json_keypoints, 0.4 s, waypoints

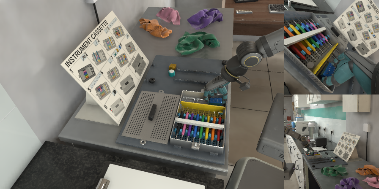R 355 162 37, -15 -5 -99, 95 29 -15, 26, tips 13 13 105, 13 64 105, 5 37 53. Base. Camera 189 779 642, 48 -57 -67, -82 -56 -11
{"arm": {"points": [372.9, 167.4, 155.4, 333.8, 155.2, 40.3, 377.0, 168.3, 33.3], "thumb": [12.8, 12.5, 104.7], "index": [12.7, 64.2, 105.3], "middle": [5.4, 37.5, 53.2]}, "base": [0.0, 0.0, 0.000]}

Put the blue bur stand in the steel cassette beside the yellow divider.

{"arm": {"points": [372.5, 166.8, 151.7, 340.7, 156.7, 35.4, 369.5, 165.4, 30.8], "thumb": [13.6, 23.1, 103.5], "index": [13.7, 53.5, 104.4], "middle": [5.5, 37.6, 53.2]}, "base": [0.1, 0.0, 0.000]}
